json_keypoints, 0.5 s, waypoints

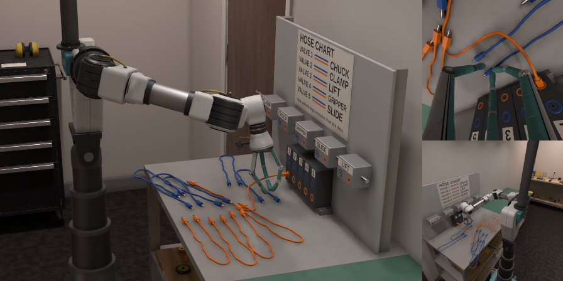R 612 -140 39, 17 -20 -96, 92 38 9, 14, tips 0 -26 200, 6 3 199, -6 3 200. Base. Camera -233 -2191 1025, 28 90 -34, 96 -29 1
{"arm": {"points": [591.5, -116.5, 155.2, 596.8, -146.8, 38.0, 627.6, -133.9, 40.9], "thumb": [0.0, -26.4, 199.7], "index": [5.7, 2.6, 199.4], "middle": [-6.0, 3.3, 199.7]}, "base": [0.0, 0.0, 0.000]}

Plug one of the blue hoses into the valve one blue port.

{"arm": {"points": [584.5, -119.5, 165.2, 587.3, -140.8, 46.1, 617.8, -150.5, 53.0], "index": [5.4, 3.6, 199.4], "middle": [-6.0, 3.6, 198.9]}, "base": [0.0, -0.5, 0.000]}
